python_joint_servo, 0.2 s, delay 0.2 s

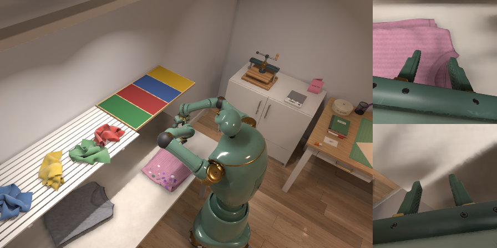R joints 95 32 -81 97 108 -113 -54, 577 -145 875, 21 -5 -98, 41 91 4, 49. L joints 133 14 -119 120 96 -70 114, 485 23 900, 43 -7 -90, -24 -97 -4, 49. Torso joints 216. Base. Camera -177 1053 2302, 36 -61 -70, -82 -57 8
right.servo_j([1.665, 0.551, -1.417, 1.699, 1.892, -1.977, -0.947])
right.gripper.move(0.049)
left.servo_j([2.317, 0.244, -2.083, 2.088, 1.675, -1.223, 1.992])
left.gripper.move(0.049)
torso.move(0.216)
base.move(0.000, 0.000, 0.000)

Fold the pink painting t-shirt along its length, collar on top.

right.servo_j([1.665, 0.551, -1.417, 1.698, 1.891, -1.977, -0.948])
left.servo_j([2.316, 0.243, -2.083, 2.087, 1.675, -1.223, 1.992])
base.move(0.004, -0.006, -0.019)
